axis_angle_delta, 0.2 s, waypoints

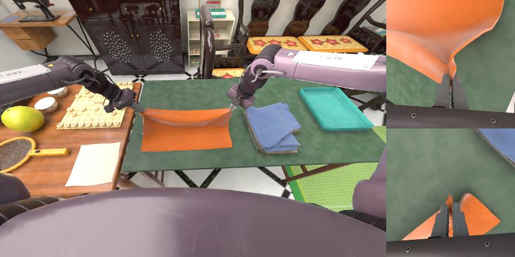R 569 -179 919, 18 11 -98, -60 -78 -20, 6. L 537 280 918, 11 -49 -87, -7 86 -50, 3. Base. Head 2 58. Camera 126 4 1414, 53 2 -85, 4 -100 0

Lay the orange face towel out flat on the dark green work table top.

right position: 1.3 0.2 -1.2; rotation: -0.94 -0.23 -0.23 2.1; gripper: 0.5
left position: 1.3 0.1 -1.2; rotation: 0.51 -0.86 0.02 1.0; gripper: 0.2
base: 0.0 0.0 0.0
head: 0.1 0.0
